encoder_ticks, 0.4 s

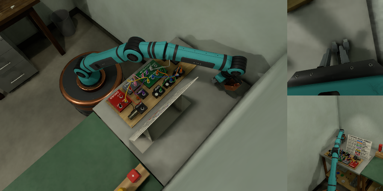R joints -40 49 43 8 101 36, 792 657 16, -26 -3 -97, -9 100 0, 27. Camera 1059 23 1019, -39 18 -90, 55 84 -7
1592,2601,2534,2144,3192,2452,27

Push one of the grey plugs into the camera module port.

1592,2597,2558,2143,3172,2450,27
